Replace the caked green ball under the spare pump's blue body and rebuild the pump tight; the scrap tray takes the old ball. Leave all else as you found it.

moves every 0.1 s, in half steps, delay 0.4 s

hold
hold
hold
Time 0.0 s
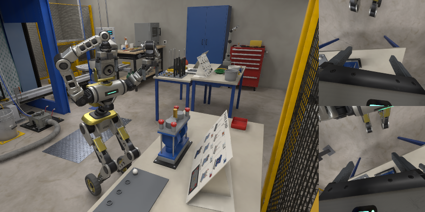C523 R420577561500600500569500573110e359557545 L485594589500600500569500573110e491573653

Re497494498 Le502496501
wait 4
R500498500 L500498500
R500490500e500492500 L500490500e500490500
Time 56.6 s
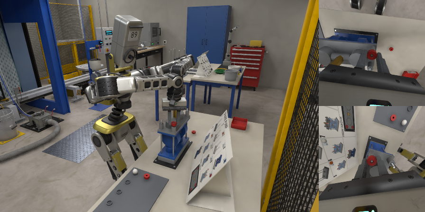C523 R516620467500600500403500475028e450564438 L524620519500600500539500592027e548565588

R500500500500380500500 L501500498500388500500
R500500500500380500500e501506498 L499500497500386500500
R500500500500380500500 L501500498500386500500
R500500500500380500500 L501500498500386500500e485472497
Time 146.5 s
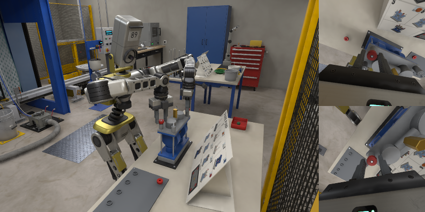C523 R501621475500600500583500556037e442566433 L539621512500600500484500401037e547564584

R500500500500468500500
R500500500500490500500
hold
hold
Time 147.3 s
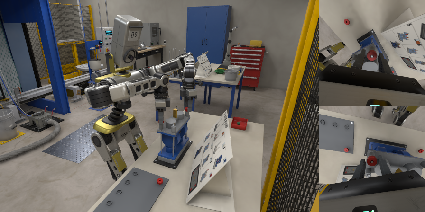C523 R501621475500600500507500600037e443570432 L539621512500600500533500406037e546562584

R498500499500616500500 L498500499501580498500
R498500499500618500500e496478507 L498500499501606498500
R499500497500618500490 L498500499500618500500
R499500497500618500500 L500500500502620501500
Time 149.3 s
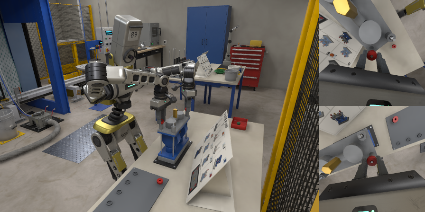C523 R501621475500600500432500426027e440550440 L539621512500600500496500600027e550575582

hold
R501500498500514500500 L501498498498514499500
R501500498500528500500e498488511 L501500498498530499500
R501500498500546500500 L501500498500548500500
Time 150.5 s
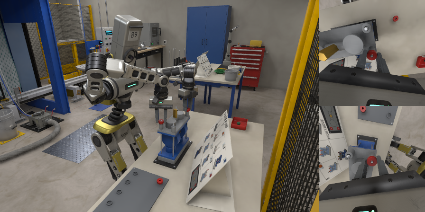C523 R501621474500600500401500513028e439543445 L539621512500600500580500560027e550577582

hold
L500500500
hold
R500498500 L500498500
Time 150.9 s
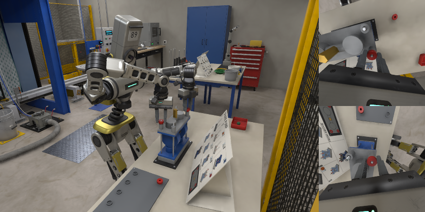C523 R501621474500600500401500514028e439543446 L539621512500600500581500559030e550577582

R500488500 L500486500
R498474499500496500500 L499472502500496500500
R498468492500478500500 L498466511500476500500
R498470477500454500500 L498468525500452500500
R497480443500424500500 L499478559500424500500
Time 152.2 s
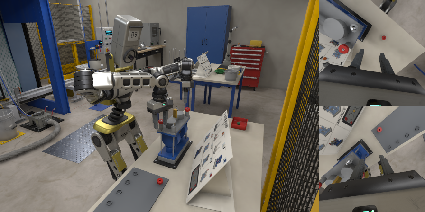C523 R500616450500600500429501430045e430559432 L539617536501600499502501600045e549575607

R499626490498388499500 L499628502500390500500
R501616496498392499500 L498618499500392500500
R499604497501400498500 L498604499500396500500
R501570503501428498500 L500568500500420500500
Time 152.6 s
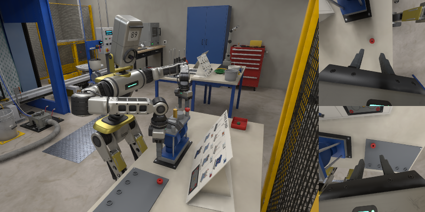C523 R499643431500600501510501401045e428580425 L538644554500600500423500564045e543587626

R501534506500462500500 L502532501501452498500
R501508503498484499500 L503508499499478497500
hold
R500500500
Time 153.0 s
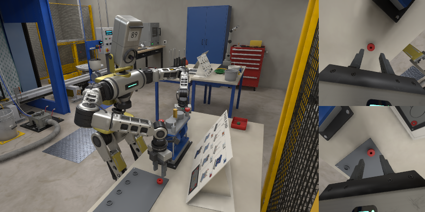C523 R498664430500600500571500429045e430588425 L538666554499600500400499500045e544594624

hold
L500500500
R500502500 L500502500
R499508502 L500506500
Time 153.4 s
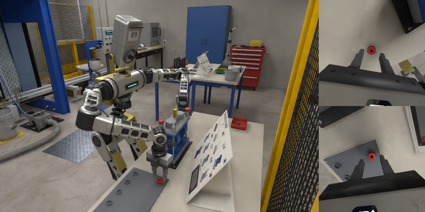C523 R498669430500600500583500444045e430590425 L538671554500600500403500477045e544596623

R499518502 L501516498
R499528502 L501526498
R500528500 L501528498
R500524500 L501524498
R499516502 L500516500
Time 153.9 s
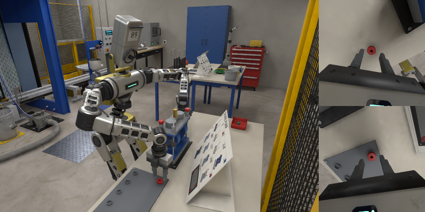C523 R498669431500600500582499443045e431590425 L538671554500600500403500477045e544597623

hold
hold
R500500500 L500500500
hold
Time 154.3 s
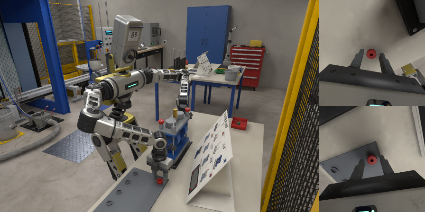C523 R498675431500600500582500443045e432593425 L538677553500600500403500477045e545599622

hold
R501500498500500500460 L500500500499500502460
R501500498500500500460 L500500500499500502460
R500500500500500500464 L502500501500500500467
hold
R500496500 L500496500
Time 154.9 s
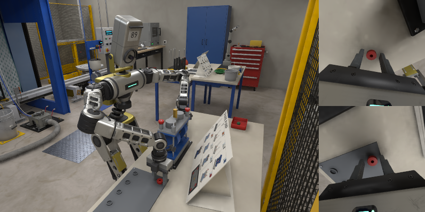C523 R498676431500600500582500443045e432593426 L538677554500600500403500477045e545599621

R502482501 L501484498
R503456502 L501458498500498500500e500478507
R503416502502496501500 L499416502500494500500e496464517
R502384504502486501500e484448499 L497380505500482500500e491456521
R501368503500464500500e483442501 L499364504502456501500e492454519
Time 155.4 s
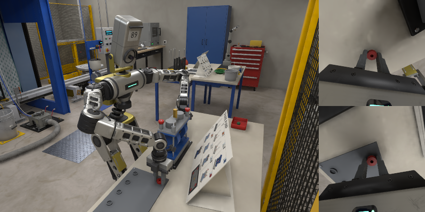C523 R498675431500600500582500443028e432592425 L539677554500600500403500477027e545599622

R501364503500438500500 L503360502502430501500e494454508
R502364504501414503500 L504362501502406501500e497454501
R508366513499398502500 L498366489502394501500e505450482
R521372533500390500500 L484372463502388501500
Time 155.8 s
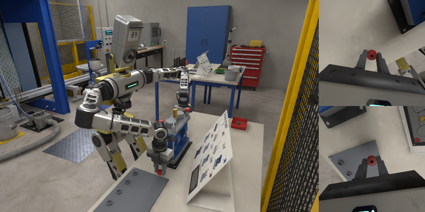C523 R499656431501600500587500450028e428583425 L538657554500600499406500467027e543590626

R532390557500388500500 L471386435500388500500
R541428580499388502500 L462416412500388500500
R548466594499390502500 L457450402499388502500e514438392
R552492599502394501500 L456480396499390502500e506446393
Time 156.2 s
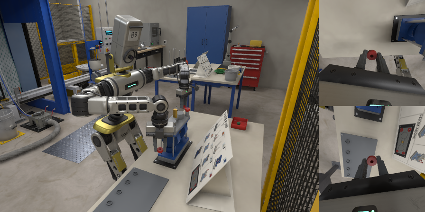C523 R500630433500600500600500504028e428575426 L539631553500600500440500420027e543582625

R546500593502404501500 L461498404499400502500e499458401
R539500579500424500500 L468504421500422500500
R526502558501448498500 L479506445498448499500
R513508530501474498500 L489512473497476501500
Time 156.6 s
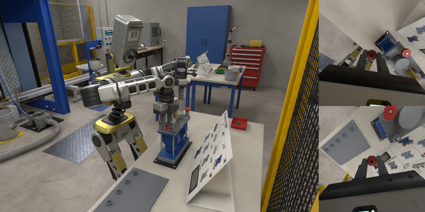C523 R508613448500600499565500576028e439568431 L531613537500600500518500402027e547569606

R505510511 L497514493499492502500
R501510503 L500512500
R499508502500500500500
hold
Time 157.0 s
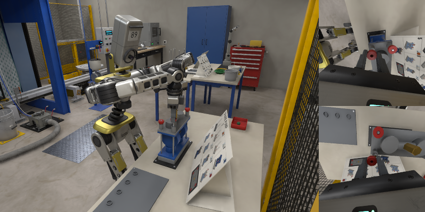C523 R516613465500600500513500599028e451568436 L525613520500600500569500428027e547562588

hold
hold
R500502500 L501504503
R498504499 L499506504
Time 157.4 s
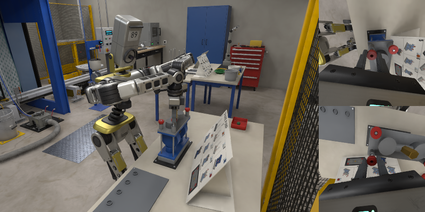C523 R517615467500600500510500600028e452569436 L524615519500600500572500431027e547563587

R498508499 L499508504
R500508500 L499506502
R500506500 L500506500
R501506498 L502504501
hold
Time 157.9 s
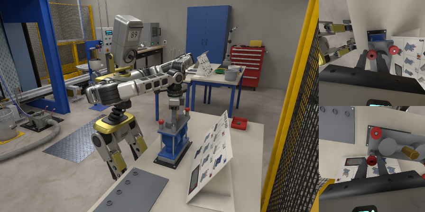C523 R516616467500600500510500600028e452569436 L524616519500600500572500430027e547564588

hold
hold
R501506498 L500508500
R501512498 L501514498
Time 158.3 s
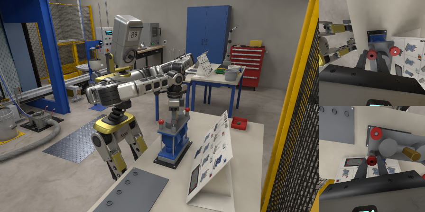C523 R516617467500600500509500600028e452570436 L524617520500600500572500430027e547564588

R500516500 L501516498
R500514500500504500500e500500500 L501512498500504500500
R500508500500522500500e499494502 L498508499498522499500
R501502498500546500500e499492502 L500502500498546499500
R501504498500576500500 L500502500500578500500
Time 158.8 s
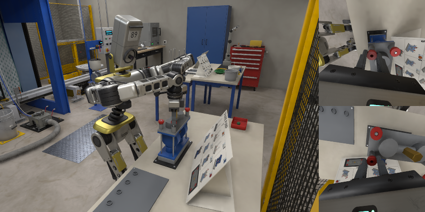C523 R516619467500600500510500600028e452571436 L524619519500600500572500430027e548565588

R501504498500602500500 L501502498500604500500
R501504498500614500500 L503502499500616500500
R501502498500618500500e498482506 L503502499500618500500
R503504499500618500500 L503502499500618500500
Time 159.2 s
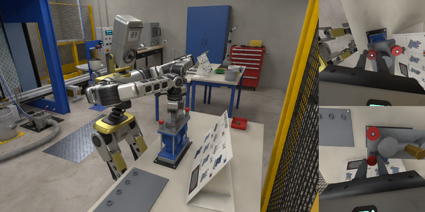C523 R516620467500600500526500597028e451570436 L524620519500600500559500419027e548566587

R503504499500618500500 L501502498500618500500
R501504498500618500500 L502502497500618500500e503514495
R501504498500618500500 L502500497500618500500
R501504498500618500500e497478508 L501502496500620500500
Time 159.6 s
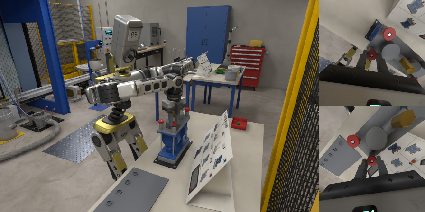C523 R516620467500600500592500540028e451567437 L524620519500600500471500404027e550572587

R500502500500618500500 L499502497500620500500
R502502501500618500500 L499502497500618500500
R503502499500616500500 L499502497500618500500
R503502499500616500500 L499502497500618500500e502512497
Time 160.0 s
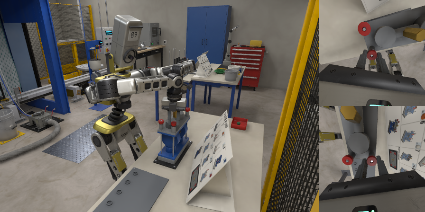C523 R516620467500600500594500466028e451565438 L524620519500600500413500451027e550574586

R501502498500618500500e498476511 L499504497500618500500
R501502498500618500500 L499504497500620500500
R501502498500616500500 L499504497500620500500
R501502498500616500500 L499504497500618500500e501498503
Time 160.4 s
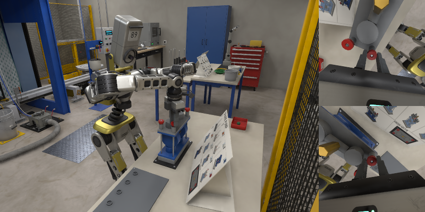C523 R516620467500600500535500406028e450560439 L524620519500600500407500535027e551578585

R501502498500616500500e499474516 L499504497500618500500e499488504
R501502498500618500500 L499504497500620500500
R501502498500618500500 L499502497499620502500
R501502498500616500500 L498502499499618502500e501504503
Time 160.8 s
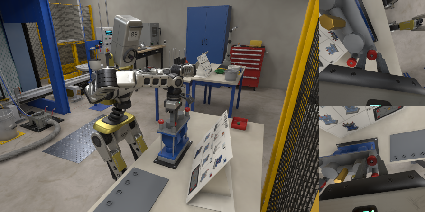C523 R516620467500600500442500418028e450555442 L524620519500600501478499598027e551580584

R501502498500612500500 L498502499500614500500e498484506
R501502498500590500500 L500502500500592500500
R501502498500562500500 L500502500500564500500
R501502498500534500500 L500502500500534500500
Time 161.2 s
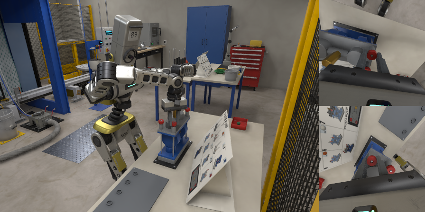C523 R516620467500600500402500481028e449551445 L524620519500600500552500585027e551581584

hold
L500500500500502500500
hold
R500500500500500500500
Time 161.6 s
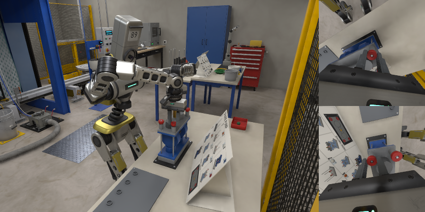C523 R516620467500600500411500545028e449547448 L524620519501600500594499534027e551579585

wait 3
R501500498500476500515 L500502500500480500514
R501502498500452500509 L500502500500454500510
R500502500500422500500 L500502500499424502500
R499502502500400500500 L500500500499400502500
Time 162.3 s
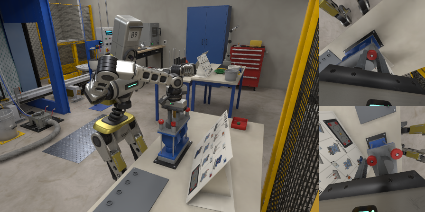C523 R516620467500600500414500551028e449546448 L524620519501600500596499529027e551580585

R499502502500388500500 L500500500500390500500e498484503
R500500500500386500500 L499500497500388500500
R500500500500386500500 L501498498500386500500
R500500500500386500500e501518488 L500500500500386500500
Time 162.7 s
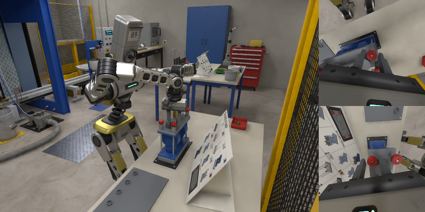C523 R517620467500600500402500519037e449549446 L524621519500600500582500558037e551579585

R500502500500386500500 L500500500500386500500
R502502501500386500500 L500500500500388500500e497482508
R500502500500386500500 L500502500500388500500
R500500500500386500500 L502502501500386500500
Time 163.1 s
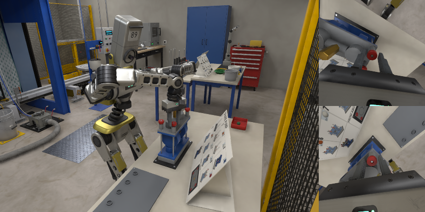C523 R516620467500600500426500432037e450555442 L524620519500600500502500600037e550575585

R500500500500386500500e500516493 L500500500500386500500e497480505
R502498501500386500500 L500498500500388500500
R500498500500386500500 L500498500500388500500
R500500500500388500500 L500500500500388500500
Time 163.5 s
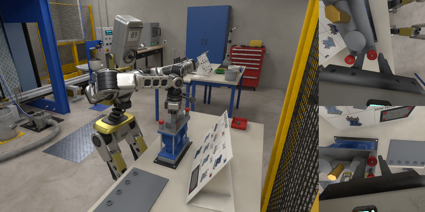C523 R517621467500600500491500400037e450559440 L524621519500600501435500576037e550573586

R500502500502388501500e502516494 L500500500500386500500
R500500500500386500500 L500498500498386499500
R500500500500386500500 L500498500500388500500e491474503
R500500500500386500500 L500500500500388500500
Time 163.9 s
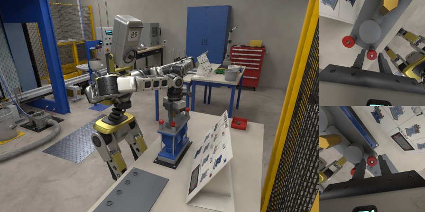C523 R517620467500600500569500427037e451563438 L524620519500600500400500503037e549569587

R500502500500386500500 L500500500500386500500
R499502502500386500500e502512497 L500498500500386500500
R499500502500386500500 L501500503500388500500
R500498500500390500500 L502500501500392500500
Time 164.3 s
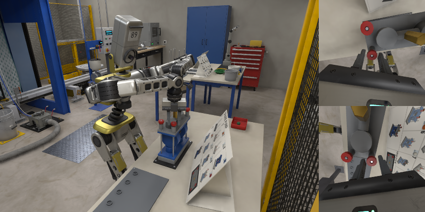C523 R516620467500600500600500503037e451567437 L524620519500600500431499428037e547565588

R501500498500412500500 L500500500500412500500
R501500498500438500500 L499500497500440500500
R500502500499468502500e503498502 L500500500500468500500
hold
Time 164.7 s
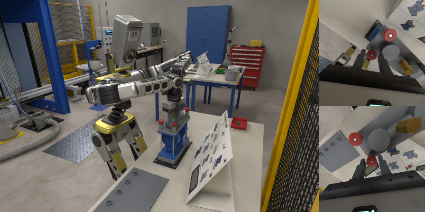C523 R516620467500600500564500577037e451570436 L524620519500600499508499400037e546560588

R500500500500498500500 L500500500
R500500500
hold
R500500500500504500483 L500500500502504501482
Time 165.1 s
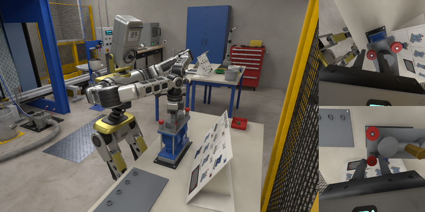C523 R516621467500600500521500598037e452571436 L524620519500600499553499415037e545558588

R500500500500522500500 L500500500502522501500
R500500500500546500500 L498500499500546500500e500502500
R500500500500576500500 L498500499500576500500
R500498500500600500500e496486502 L498500499500602500500
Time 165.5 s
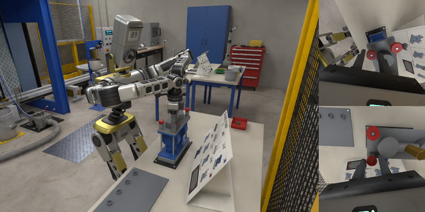C523 R517621467500600500520500598031e452571436 L524620519500600499553499415036e545558588

R499500502500610500490 L498500499500614500500
R499500502500614500500 L498500499500616500500
R499500502500614500500e497482505 L498502499500616500500
R499498502500614500500 L500502500500616500500
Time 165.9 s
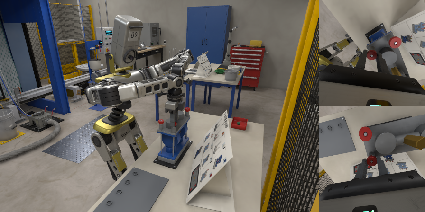C523 R517621467500600500551500586028e452570436 L524620519500600500524500403028e545559588

R499498502500614500500 L500502500500616500500
R501498503500614500500 L499502502500616500500e506518499
R501498503500614500500 L499502502500616500500
R502498501500614500500e497478508 L499502502500616500500
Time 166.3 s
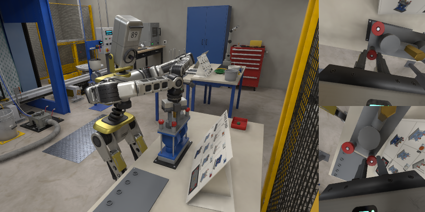C523 R516621467500600500598500521027e451567437 L524620519500600500443500418028e547564588

R502498501500614500500 L499502502500616500500
R502498501500614500500 L500502500500616500500
R502498501500614500500 L500502500500616500500
R502498501500614500500e498476511 L500502500500616500500e502512497
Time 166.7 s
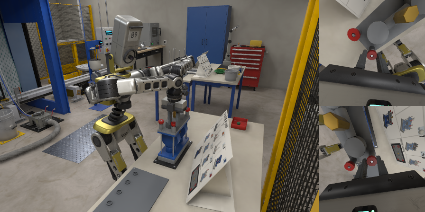C523 R516621467500600500580500440027e450564438 L524620519500600500401500489028e549568587

R502498501500614500500 L500502500500616500500
R502500501500614500500 L500502500500614500500
R501498498500614500500 L500502500500614500500
R501498498500614500500e497476515 L500500500500616500500
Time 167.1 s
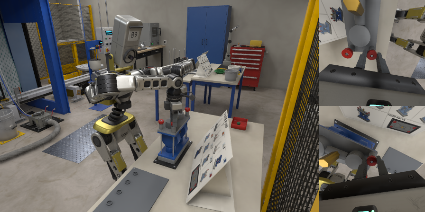C523 R516621467500600500499500400027e450559440 L524620519500600500435500576028e550573586

R501498498500614500500 L501500498500616500500
R501498498500614500500 L501500498500616500500e502512497
R501498498500614500500 L501500498500616500500
R501498498500610500500 L501500498500612500500
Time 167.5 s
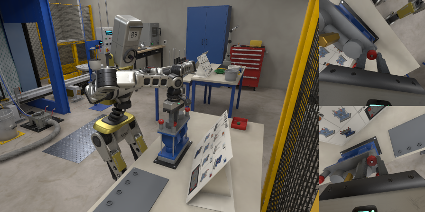C523 R516621467500600500424500434027e449554442 L524620519500600500514500599028e551577585

R501498498500590500500 L501500498500590500500
R499498497500562500500 L501500498500562500500
R499498497500532500500 L501500498500532500500
hold
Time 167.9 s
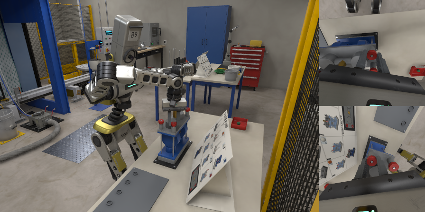C523 R516621467500600500400500502027e449550445 L524620519500600500578500563028e551579585

L501500498500502500500
R498498499499500502500
hold
hold
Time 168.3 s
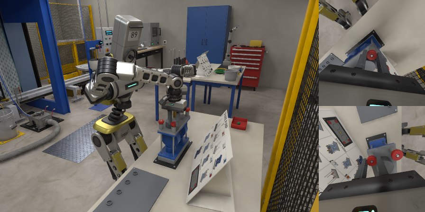C523 R517621467500600500413500549027e449548447 L524620519500600500598500518028e551581584

R498498499500478500514 L501500498500476500514e499492502
R498498499500452500510 L501500498500452500509
R498498499500422500500 L501500498500422500500
R500500500499400502500e502518487 L500500500500398500500
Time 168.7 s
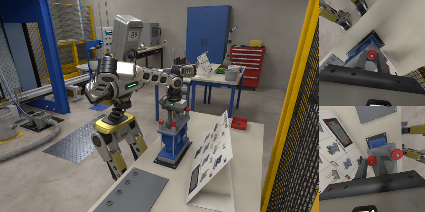C523 R517621467500600500413500550027e449547447 L524620519500600500598500517028e551581584

R500502500499388502500 L500500500500386500500
R500500500500386500500 L498500499500384500500e497478505
R500502500500386500500 L498500499500384500500
R500502500500386500500 L500498500500384500500
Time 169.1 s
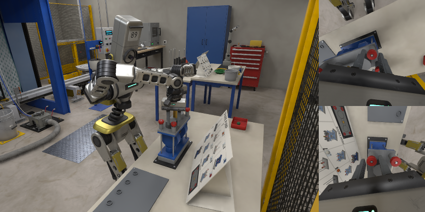C523 R516620467500600500400500510037e449550445 L524621519500600500582500557037e551580585

R500500500500386500500e501518488 L502500501500384500500
R500500500500386500500 L502502501500384500500
R499500502500386500500 L500500500500384500500
R500500500500386500500 L500500500500384500500
